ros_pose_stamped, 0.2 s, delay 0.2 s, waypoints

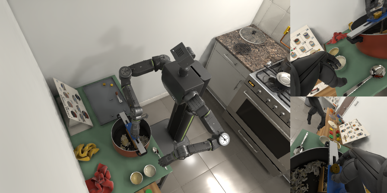R 464 126 177, 0 0 -100, 52 86 0, 19, tips 10 17 105, 15 59 106, 6 37 59, -8 33 54, -18 33 48. L 371 357 123, 0 -24 -97, -100 0 0, 35, tips 13 -15 105, 18 -63 105, 3 -63 105, -10 -64 102, -24 -66 92. Base. Camera 820 720 1620, -33 -49 -81, -88 48 6
right_pose: {position: {x: 0.4639, y: 0.1258, z: 0.1766}, orientation: {x: -0.268, y: -0.963, z: -0.002, w: 0.003}}
right_gripper: {position: 0.0188}
right_thumb: {thumb_x: 0.0097, thumb_y: 0.0167, thumb_z: 0.1049}
right_index: {index_x: 0.0152, index_y: 0.0591, index_z: 0.1060}
right_middle: {middle_x: 0.0058, middle_y: 0.0373, middle_z: 0.0593}
right_ring: {ring_x: -0.0084, ring_y: 0.0330, ring_z: 0.0538}
right_little: {little_x: -0.0180, little_y: 0.0325, little_z: 0.0484}
left_pose: {position: {x: 0.3707, y: 0.3570, z: 0.1228}, orientation: {x: 0.701, y: -0.703, z: 0.084, w: 0.087}}
left_gripper: {position: 0.0352}
left_thumb: {thumb_x: 0.0126, thumb_y: -0.0152, thumb_z: 0.1047}
left_index: {index_x: 0.0175, index_y: -0.0629, index_z: 0.1052}
left_middle: {middle_x: 0.0033, middle_y: -0.0631, middle_z: 0.1051}
left_ring: {ring_x: -0.0103, ring_y: -0.0639, ring_z: 0.1019}
left_little: {little_x: -0.0236, little_y: -0.0656, little_z: 0.0915}
base: {forward: 0.0000, left: 0.0000, turn_left: 0.000}

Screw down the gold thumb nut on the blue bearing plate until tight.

right_pose: {position: {x: 0.4639, y: 0.1258, z: 0.1774}, orientation: {x: -0.269, y: -0.963, z: -0.003, w: 0.003}}
right_gripper: {position: 0.0031}
right_thumb: {thumb_x: 0.0000, thumb_y: 0.0286, thumb_z: 0.1052}
right_index: {index_x: 0.0254, index_y: 0.0475, index_z: 0.1051}
right_ring: {ring_x: -0.0084, ring_y: 0.0330, ring_z: 0.0530}
right_little: {little_x: -0.0179, little_y: 0.0325, little_z: 0.0485}
left_pose: {position: {x: 0.3709, y: 0.3569, z: 0.1228}, orientation: {x: 0.701, y: -0.703, z: 0.084, w: 0.087}}
left_gripper: {position: 0.0349}
left_thumb: {thumb_x: 0.0125, thumb_y: -0.0151, thumb_z: 0.1040}
left_index: {index_x: 0.0180, index_y: -0.0625, index_z: 0.1050}
left_middle: {middle_x: 0.0033, middle_y: -0.0635, middle_z: 0.1054}
left_ring: {ring_x: -0.0103, ring_y: -0.0634, ring_z: 0.1022}
left_little: {little_x: -0.0236, little_y: -0.0657, little_z: 0.0915}
base: {forward: 0.0006, left: -0.0006, turn_left: 0.000}
